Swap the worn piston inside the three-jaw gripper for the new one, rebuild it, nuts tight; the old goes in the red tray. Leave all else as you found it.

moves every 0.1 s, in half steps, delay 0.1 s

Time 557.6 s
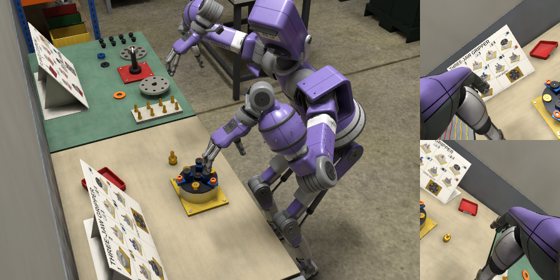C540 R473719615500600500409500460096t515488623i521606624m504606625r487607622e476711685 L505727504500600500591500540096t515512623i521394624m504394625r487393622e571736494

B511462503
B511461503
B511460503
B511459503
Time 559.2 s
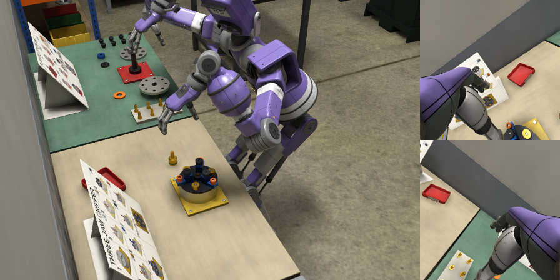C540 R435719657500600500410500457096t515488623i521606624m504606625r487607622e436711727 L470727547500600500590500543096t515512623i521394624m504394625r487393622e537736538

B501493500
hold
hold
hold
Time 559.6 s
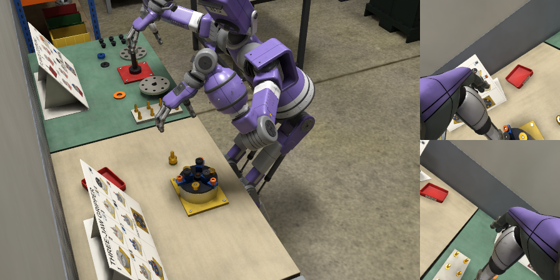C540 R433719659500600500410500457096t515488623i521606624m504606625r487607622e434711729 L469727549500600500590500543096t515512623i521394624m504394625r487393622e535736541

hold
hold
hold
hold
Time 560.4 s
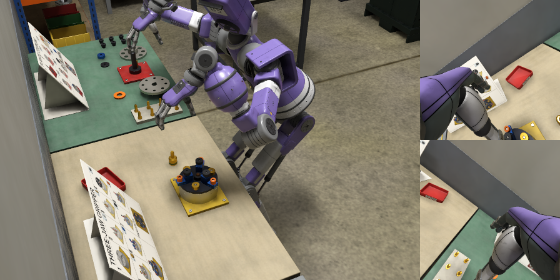C540 R434719659500600500410500457096t515488623i521606624m504606625r487607622e434712729 L469724548500600500591500540095t515508624i521399625m504398625r488398622e535734541

L525504457500588500500t500487500i500512500m500512500r500512500e571480493
L523524459501606502500t500488500i500511500m500512500r500512500e546500497
L515540470501614502500t500487500i500511500m500512500r500512500
L509548483501614502500t500487500i500512500m500512500r500512500e476510501
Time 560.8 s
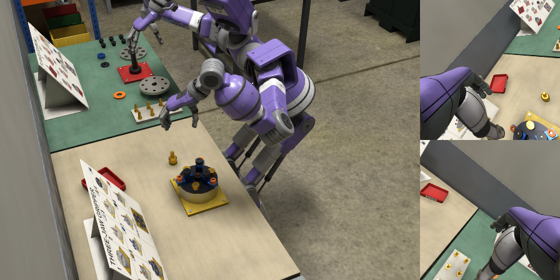C540 R434719659500600500410500457096t515488623i521606624m504606625r487607622e434711729 L474726541500600500597500477063t515492624i521415626m504414625r487414622e546729539

L505550493500614500500t500489500i500512500m500512500r500512500e464494503
L505548496500608500500t500495500i500503500m500502500r500506500e461476502
L503540498500592500500t502477494i500513497m500507498r500504500e462474504
L502528496498570501500t500499500i500502500m500503500r500502500e470472503
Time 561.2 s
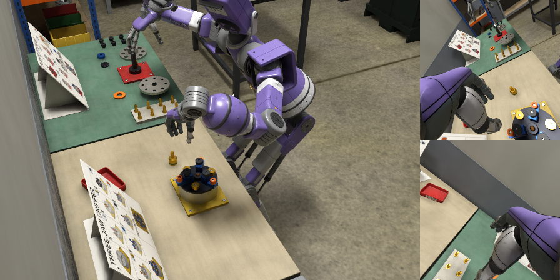C540 R434719659500600500410500457096t515488623i521606624m504606625r487607622e434711729 L475736539500600501552500415040t515480624i521426626m504424625r488426622e540729540

L499524498498560501500t501490498i500508499m500505499e480458503
L499522498500558500500t499510502i500496501m500500501e482444504
Re501500502 L499522498500558500500e482434509
L499526498499556498500e478432514
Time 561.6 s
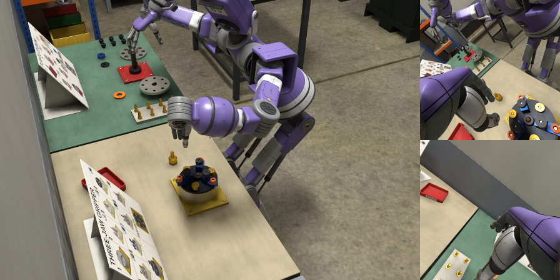C540 R434719659500600500410500457096t515488623i521606624m504606625r487607622e434711729 L475740539500600501511501401029t516473623i521431625m504429625r488428622e535721541

L502528499499556498500e474434518
L500526500500558500500e467436523
L500532497498566501500e457436529
L502534496497572500500e450440534
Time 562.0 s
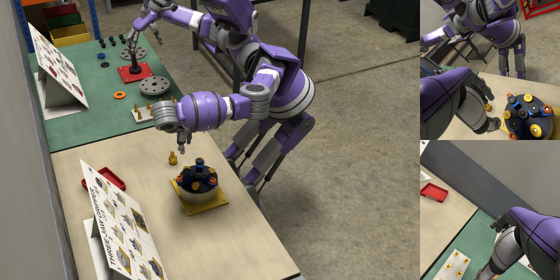C540 R434719659500600500410500457096t515488623i521606624m504606625r487607622e434711729 L475746539500600501470501405035t515478624i521429625m504428625r488428622e530707544

L502538496499580498500e449456535
L500552497499594498500e454482526
L500564497500600500500e469508509
L502564499500582500500e489528493
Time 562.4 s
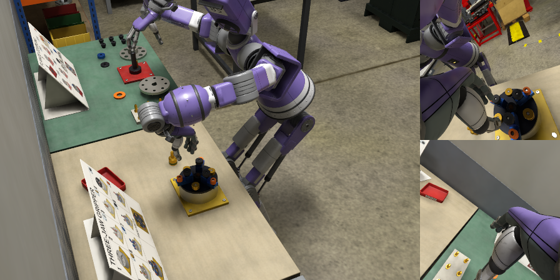C540 R434719659500600500410500457096t515488623i521606624m504606625r487607622e434711729 L475755538500600500421500439035t515478624i521428625m504428625r488428622e520698550

L502548499500554500500e500526490
L502528499500526500500
hold
hold
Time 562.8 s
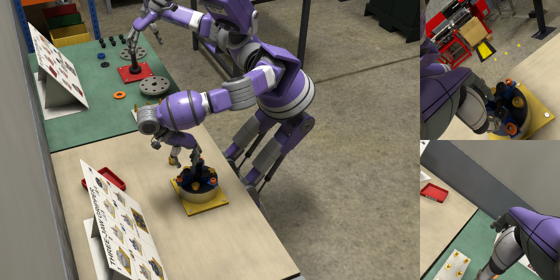C540 R434719659500600500410500457096t515488623i521606624m504606625r487607622e434711729 L475764538500600500405500469035t515478624i521428625m504428625r488428622e518703549

hold
Li500499500
Lt500504501i500494501m500497500r500501499
Lt500515502i501482502m500488501r501515492
Lt500526501i502474501m501477502r501527476
Lt500528498i502476499m502471500r502528457
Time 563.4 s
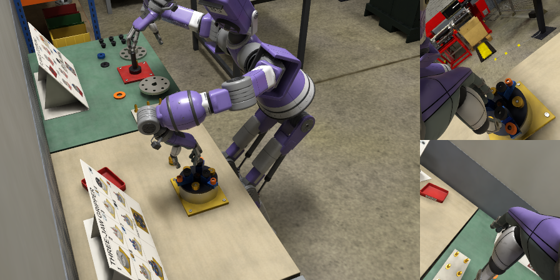C540 R434719659500600500410500457096t515488623i521606624m504606625r487607622e434711729 L475764538500600500405500469046t515483625i521421627m504424626r488432619e518703549

Lt500520497i502484497m502478499r500516456
Lr500505472
Lr501499489
Lr501500496
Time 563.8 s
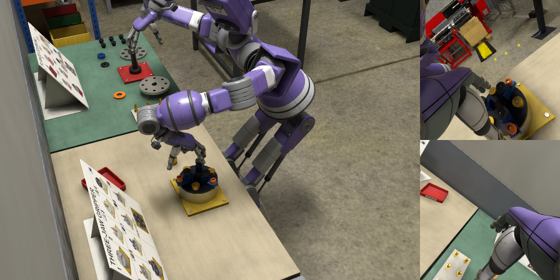C540 R434719659500600500410500457096t515488623i521606624m504606625r487607622e434711729 L475764538500600500405500469096t515511623i524396625m506395626r489460570e518703549

Lt500492502i500504501m500503500
L500504500t500486502i500509501m500508500
L500506500t500484501i500512500m500511499e502510496
L502508499t500489500i500511500m500511500e502516493
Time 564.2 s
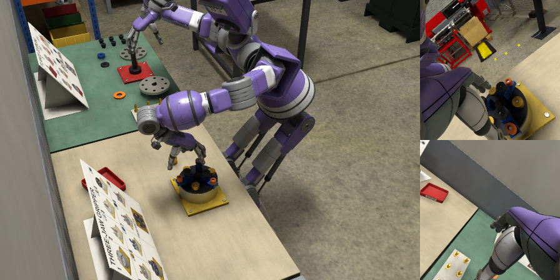C540 R434719659500600500410500457096t515488623i521606624m504606625r487607622e434711729 L475764538500600500405500469092t515505625i524400626m506398626r490460567e518703549

L502508499t500491500i500511500m500511500e503514495
L499508498t500489500i500512500m500512500
L499508498t500487500i500511500m500512500
L500506500i500511500m500512500
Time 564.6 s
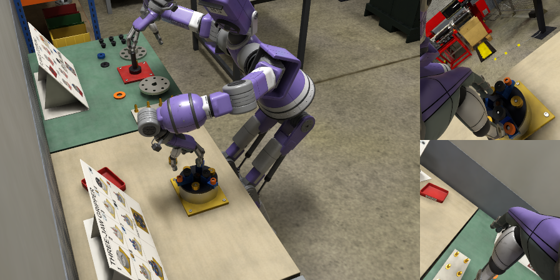C540 R434719659500600500410500457096t515488623i521606624m504606625r487607622e434711729 L475765537500600500405500469062t515491625i524415626m506412626r490460567e519706548

L500506500t500492500i500505500m500512500
L500508500t500498500i500505500m500505500
L502508499t500497500i500504500m500504500
L502506499t500495499i500505499m500503499r500500499
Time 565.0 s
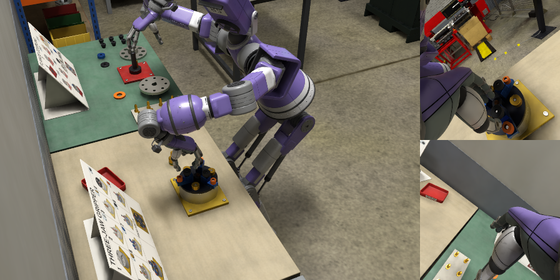C540 R434719659500600500410500457096t515488623i521606624m504606625r487607622e434711729 L475767537500600500405500469040t515480625i524425626m506426625r490460567e519706548

L502506499t501480495i499511498m500511497r500500497
L500506500t500500499i500501500m500501500r500500499
L500506500t500505501i500497501r500500501
L500508500
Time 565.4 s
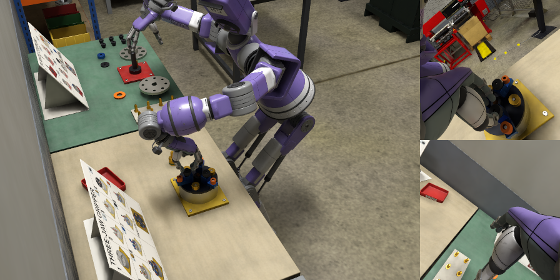C540 R434719659500600500410500457096t515488623i521606624m504606625r487607622e434711729 L475768537500600500405500469020t516468622i523433624m506433624r490460564e519707548

L500508500i500498500
L502510499
L500508500
L500508500
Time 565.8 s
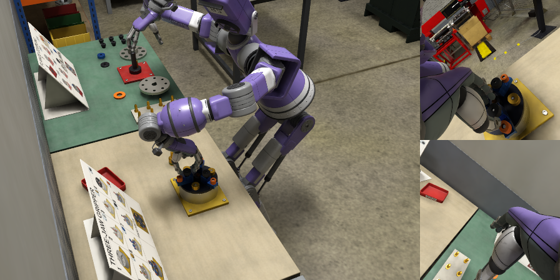C540 R434719659500600500410500457096t515488623i521606624m504606625r487607622e434711729 L475770537500600500405500469035t515478625i524428625m506429625r490460566e519708548

L500508500
L500508500
L500506500
L500504500
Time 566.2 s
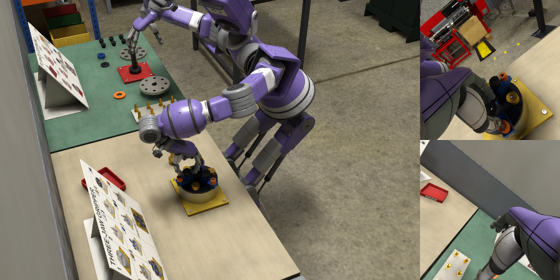C540 R434719659500600500410500457096t515488623i521606624m504606625r487607622e434711729 L475772537500600500405500469035t515478625i524428625m506429625r490460566e519708547

hold
hold
Lt500498500
Lt500494500i500504500m500505500
hold
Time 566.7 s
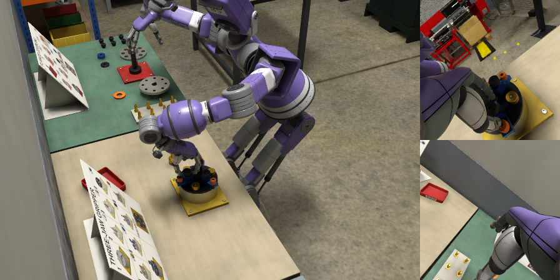C540 R434719659500600500410500457096t515488623i521606624m504606625r487607622e434711729 L475772537500600500405500469035t515478625i524428625m506429625r490460566e519709547

L500500500500498500500t500495500i500504500m500505500
L499500498500496500500t500499500i500504500m500505500
L499500498500490500500i500504500m500505500
L498500501500484500500t500501500i500504500m500502500
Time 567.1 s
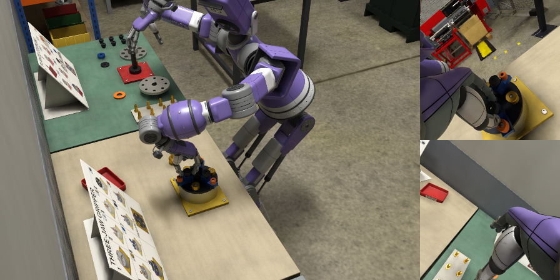C540 R434719659500600500410500457096t515488623i521606624m504606625r487607622e434711729 L475772537500600500405500468025t515473625i524433625m506434625r490460566e519709547

L500500500500476500500i500505500m500500499
L500500500500466500500t500498499i501500500m500501499e502500499
L500500500500434500500t501484496i499506498m500508497r500500498
L500500500498402501500t503472491i498511496m500514495r500500497
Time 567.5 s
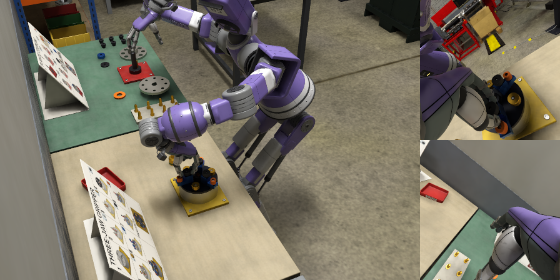C540 R434719659500600500410500457096t515488623i521606624m504606625r487607622e434711729 L475772537500600500412500452023t515474625i524437626m506435625r490460566e519710547

L502500499500384500500t503470489i497514495m499515494
L502500499500382500500t504468487i497515494m499517493r500500497
L500500500500378500500t505465484i497517493m499518491r500500497
L500498500501380502500t505464484i498518493m500519491
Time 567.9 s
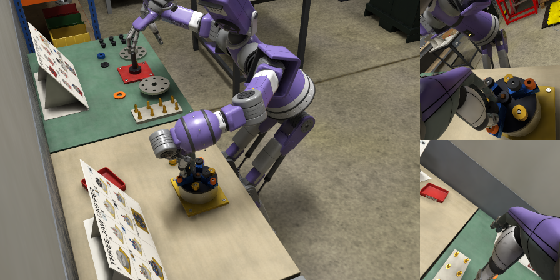C540 R434719659500600500410500457096t515488623i521606624m504606625r487607622e434711729 L475772537500600499469500405018t514470624i523437625m505437625r490460563e529713543

L500500500501382502500r500500497e623528485
L500500500501378502500
L502500499498380501500
L503500500498382501500t505464483r500499497
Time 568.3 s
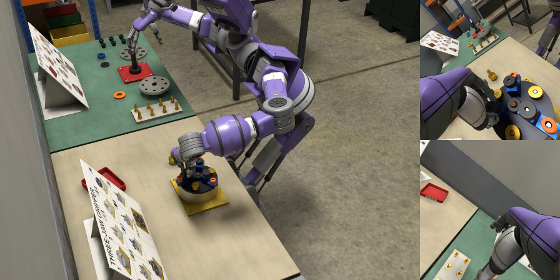C540 R434719659500600500410500457096t515488623i521606624m504606625r487607622e434711729 L475772537501600500552499414018t515470624i525438625m507437625r490459559e552718540

L501500502500390503500
L501500502500394503500
L500500500498400501500t506464483r500499499
L500500500498404501500
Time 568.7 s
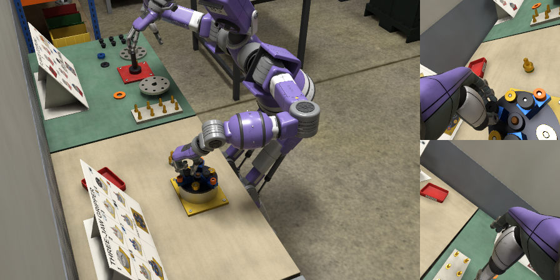C540 R434719659500600500410500457096t515488623i521606624m504606625r487607622e434711729 L475772537501600500597499477018t514470624i525438625m507437625r490459557e570723542

L498500501498402501500
L500500500500402500500
L498500501500396500500
L498500501500392500500
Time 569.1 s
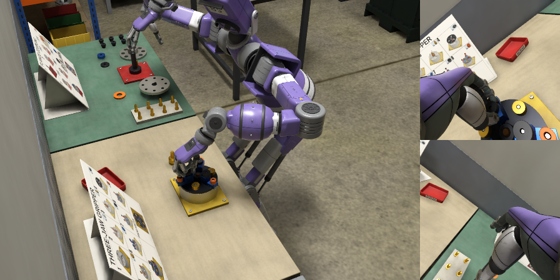C540 R434719659500600500410500457096t515488623i521606624m504606625r487607622e434711729 L476772537501600500589499545018t515470624i525438625m507437625r490458556e573724543

L498500501500384500500
L497502500500382500500
L498500501499380498500e379462495
L498500501499380498500
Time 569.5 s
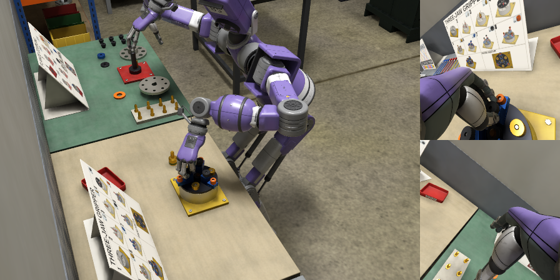C540 R434719659500600500410500457096t515488623i521606624m504606625r487607622e434711729 L475772537499600501530499595018t515470624i525438625m507437625r490458556e556719540

L500500500499382498500e386468513
L498500501500416497500
L500500500500462497500
hold
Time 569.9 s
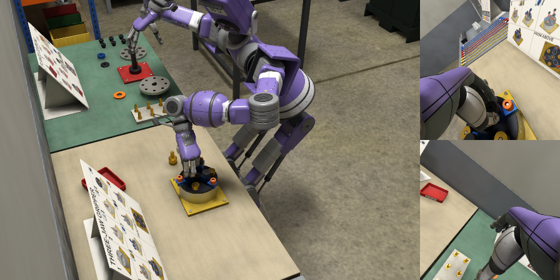C540 R434719659500600500410500457096t515488623i521606624m504606625r487607622e434711729 L475772537499600500457500590018t515470624i525438625m507437625r490458556e536714541

hold
L498500501500504500500t505469487i496515495m498517492r500499500
L498498501500508500500t502486496i498506498m499507497
L500498500500518500500t500501500i501500500m501500500r500501500
